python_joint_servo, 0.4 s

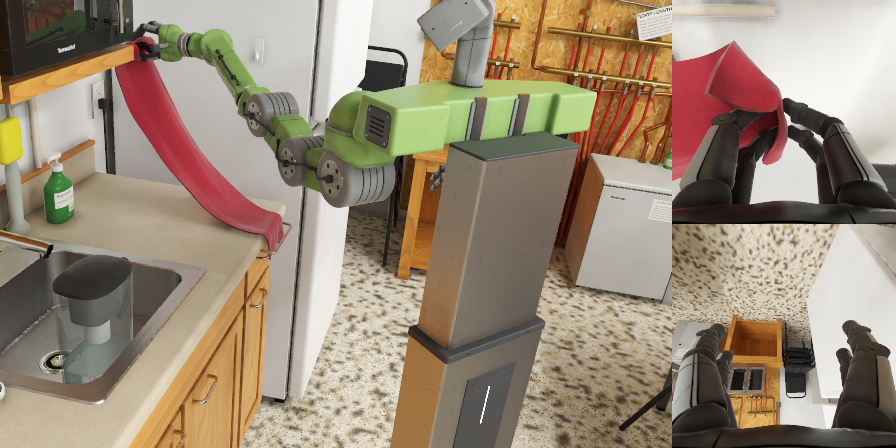R joints 39 -24 70 93 133 133 39, 437 -468 1029, 46 -32 -83, 57 82 0, 126, tips 18 -74 147, 18 74 147, -18 74 147, -18 -74 147. L joints 0 81 15 17 116 47 34, 923 321 1369, 86 51 -7, 6 4 100, 2, tips 18 2 146, 18 -16 148, -18 -4 147, -18 9 147. Torso joints 690. Camera -849 930 1709, 73 -55 -41, -56 -82 10
right.servo_j([0.676, -0.417, 1.221, 1.624, 2.330, 2.319, 0.676])
right.gripper.move(0.126)
right.move_thumb(0.018, -0.074, 0.147)
right.move_index(0.018, 0.074, 0.147)
right.move_middle(-0.018, 0.074, 0.147)
right.move_ring(-0.018, -0.074, 0.147)
left.servo_j([-0.006, 1.407, 0.268, 0.303, 2.016, 0.828, 0.599])
left.gripper.move(0.002)
left.move_thumb(0.018, 0.002, 0.146)
left.move_index(0.018, -0.016, 0.148)
left.move_middle(-0.018, -0.004, 0.147)
left.move_ring(-0.018, 0.009, 0.147)
torso.move(0.690)

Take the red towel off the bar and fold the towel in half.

right.servo_j([0.675, -0.420, 1.211, 1.633, 2.334, 2.312, 0.681])
left.servo_j([-0.005, 1.398, 0.277, 0.301, 2.016, 0.826, 0.603])
left.gripper.move(0.000)
left.move_thumb(0.019, -0.022, 0.130)
left.move_index(0.018, 0.024, 0.124)
left.move_middle(-0.018, 0.032, 0.122)
left.move_ring(-0.018, -0.026, 0.124)
torso.move(0.701)
